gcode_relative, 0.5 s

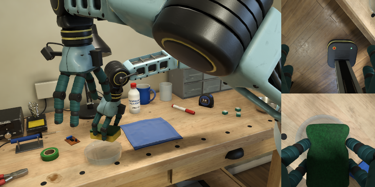R 646 -44 101, 29 0 -96, -2 -100 0, 50, tips 19 -32 131, 19 34 132, -19 35 131, -19 -35 131. L 527 211 315, 0 0 -100, 0 -100 0, 112, tips 19 66 131, 19 -66 131, -19 -66 131, -19 66 131. Camera 225 620 524, 36 -86 -35, -93 -38 -3

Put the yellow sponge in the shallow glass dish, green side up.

T1 G91 G1 X1.8 Y5.2 Z-16.8 A-0.1 B-0.1 C0.5 S34.4
